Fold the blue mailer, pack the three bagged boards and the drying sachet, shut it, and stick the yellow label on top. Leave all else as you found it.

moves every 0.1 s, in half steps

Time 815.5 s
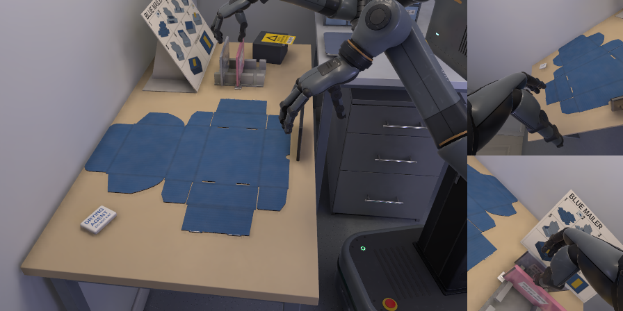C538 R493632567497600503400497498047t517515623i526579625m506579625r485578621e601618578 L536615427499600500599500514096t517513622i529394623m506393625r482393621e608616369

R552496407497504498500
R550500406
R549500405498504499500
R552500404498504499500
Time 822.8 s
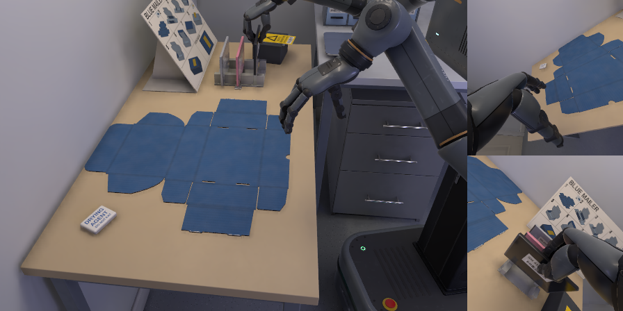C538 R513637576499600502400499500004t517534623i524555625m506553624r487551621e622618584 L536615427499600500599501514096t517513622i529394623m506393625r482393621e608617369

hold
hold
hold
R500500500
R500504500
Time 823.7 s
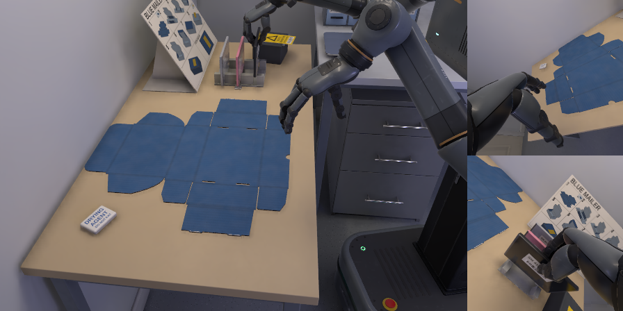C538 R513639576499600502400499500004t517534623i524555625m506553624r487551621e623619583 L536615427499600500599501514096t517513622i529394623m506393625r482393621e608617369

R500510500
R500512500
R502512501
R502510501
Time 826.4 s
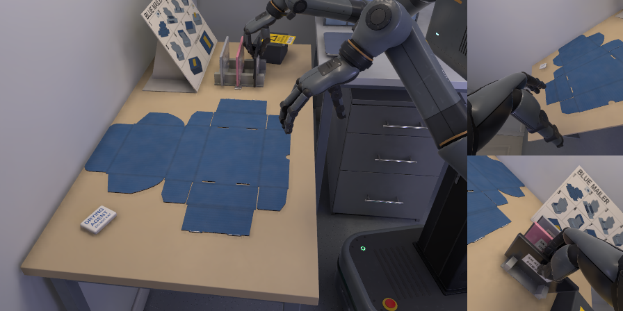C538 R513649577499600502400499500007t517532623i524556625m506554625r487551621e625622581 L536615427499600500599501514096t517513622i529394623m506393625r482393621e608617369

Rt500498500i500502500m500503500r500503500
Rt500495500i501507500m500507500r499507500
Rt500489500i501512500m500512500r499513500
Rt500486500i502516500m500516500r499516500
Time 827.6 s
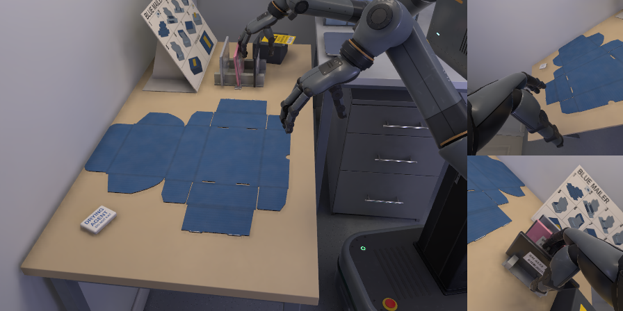C538 R514649577499600502400499500071t517502624i528591625m506588625r484590621e626622581 L537615427499600500599501513096t517513622i529394623m506393625r482393621e608617369

Rm500513498r500504499
R490496500
R490484500m500512498
R490468500m500513498
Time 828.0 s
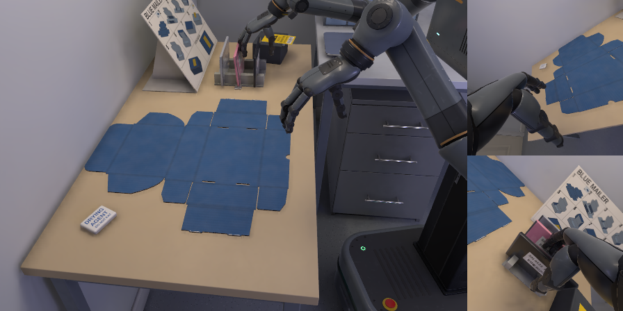C538 R514647577500600502400500500072t517502624i528591625m506590624r483591621e626622581 L537615427499600500599501513096t517513622i529394623m506393625r482393621e608617369

R490452497
R491442489m500512499
R494440467m500505500r500499500
R496440443500498497500m500494501
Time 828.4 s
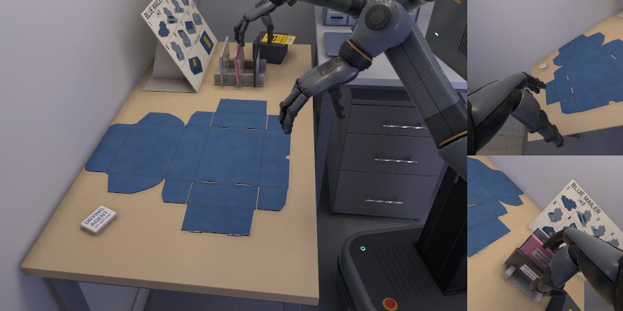C538 R513637573499600502400499500078t517502624i528591625m506601623r483593620e622619583 L536615426499600500599500514096t517513622i529394623m506393625r482393621e608617369

R494450422498496499500m500491501
R492466408498494499500
R488478403498494499500m500496501r500499500 L499500502
R486484399498492499500m500498500
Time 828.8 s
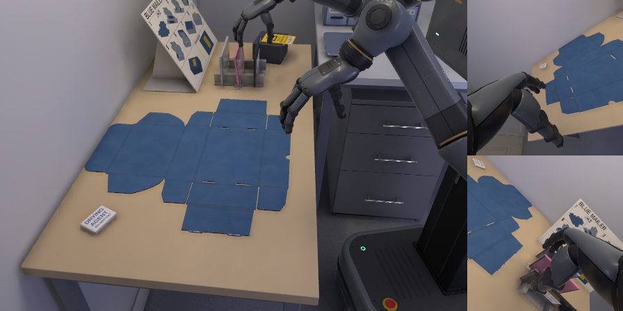C538 R511628551500600501400500495073t517502624i528591625m506592625r483592621e613618582 L536615427499600500599501514096t517513622i529394623m506393625r482393621e608616369

R485486398497492500500 L500500500
R485484401497492500500 L501500498
R489486419498492499500
R494492444
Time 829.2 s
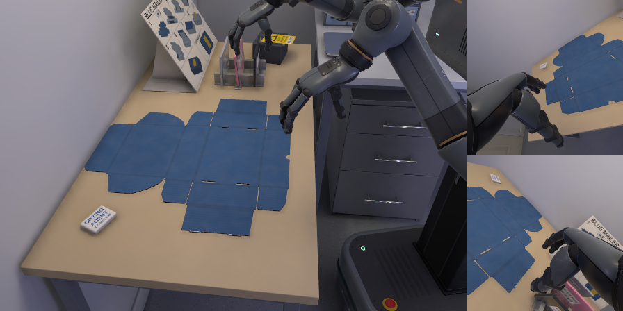C538 R508626534501600500400501490073t517502624i528591625m506591624r483592621e601618578 L536615427499600500599501514096t517513622i529394623m506393625r482393621e608617369

R497496470
R499498492499498502500
R500500500
hold
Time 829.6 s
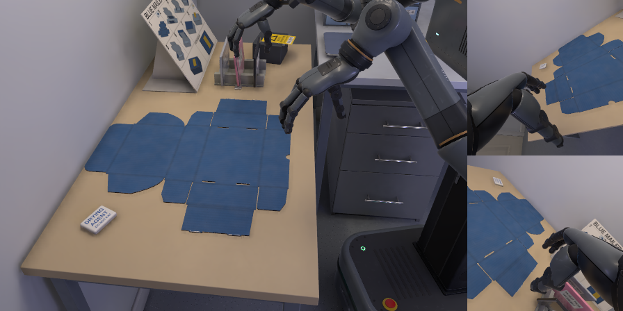C538 R508625530500600500401500489073t517502624i528591625m506591624r483592621e599618577 L536615427499600500599501514096t517513622i529394623m506393625r482393621e608617369

B500500501
B503500507
B508500519
B514500533
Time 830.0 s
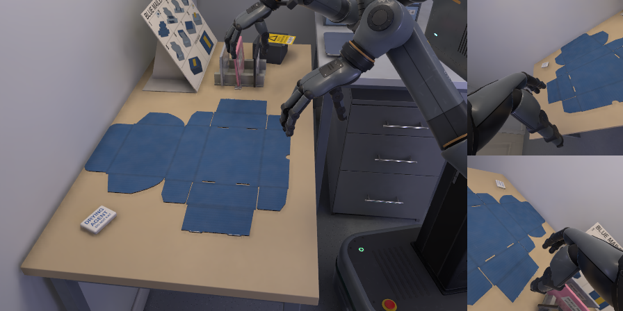C538 R505625527500600500401500487073t517502624i528591625m506591624r483592621e596618575 L536615424499600500599501516096t517513622i529394623m506393625r482393621e608617368

R496502495 L496502495 B519501546
B523501557
R496500495 L499502494 B526502565
R500498497 B529502570
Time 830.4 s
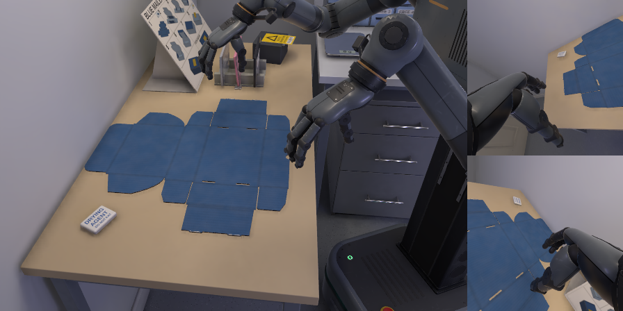C538 R487625494500600500405500468073t517502624i528591625m506591624r483592621e571618562 L537615400499600500594500534096t517513622i529394623m506393625r482393621e617617360

B531502574
L501500498 B532502574
B531502574
R501500498 B529502570
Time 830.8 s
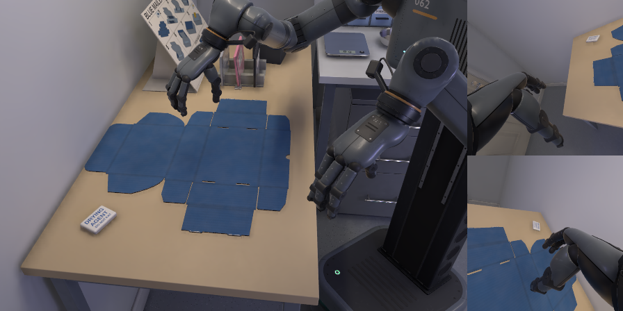C538 R473626453500600500415500448073t517502624i528591625m506591624r483592621e540618538 L543615372499600500584500554096t517513622i529394623m506393625r482393621e631617351

B527502563
B523501554
L500498503 B519501543
R501498506 L499498504 B514501531
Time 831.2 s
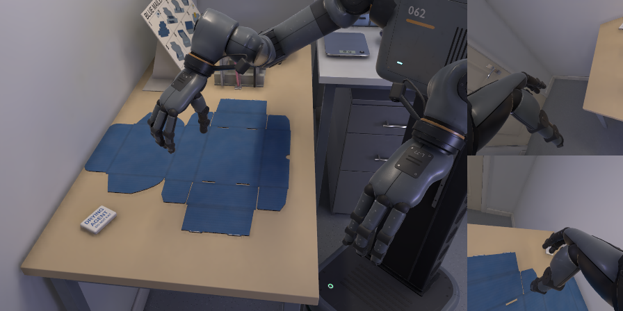C538 R469625423500600500424500435073t517502624i528591625m506591624r483592621e520618516 L551615354499600500575500567096t517513622i529394623m506393625r482393621e642617347

B508501519
R501498506 B503500505
L501498506 B500500495
L499498504 B499500486
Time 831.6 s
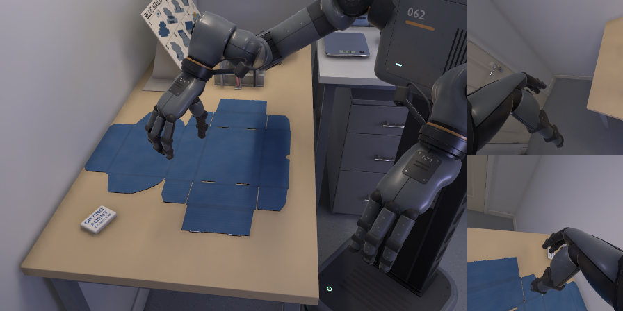C538 R469625421500600500424500434073t517502624i528591625m506591624r483592621e517618511 L551615353499600500574501567096t517513622i529394623m506393625r482393621e643617346

R499500502 B500500477
R499502502 B500500468
L497500500 B500500461
R499500504 B500500454
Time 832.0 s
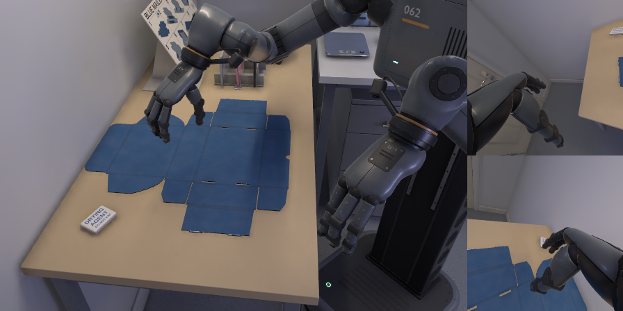C538 R466626437500600500418500442073t517502624i528591625m506591624r483592621e523618521 L541615360499600500580500560096t517513622i529394623m506393625r482393621e633617344

B500500448
B500500442
L499500502 B500500436
B500500430
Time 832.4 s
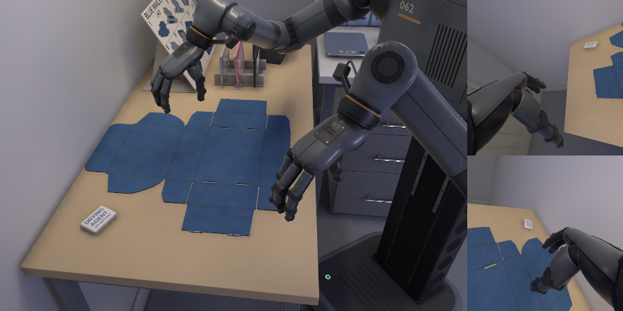C538 R465625465500600500409500458073t517502624i528591625m506591624r483592621e535618537 L524615376499600500590500544096t517513622i529394623m506393625r482393621e613617344

B500500426
R500498503 B500500423
B500500420
B500500417
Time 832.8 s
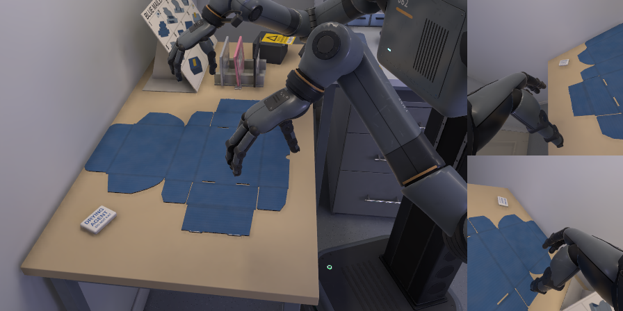C538 R471625502500600500402500480073t517502624i528591625m506591624r483592621e555618554 L508615401499600500598500522096t517513622i529394623m506393625r482393621e587617349

B500500416
B500500417
B500500418
B500500419
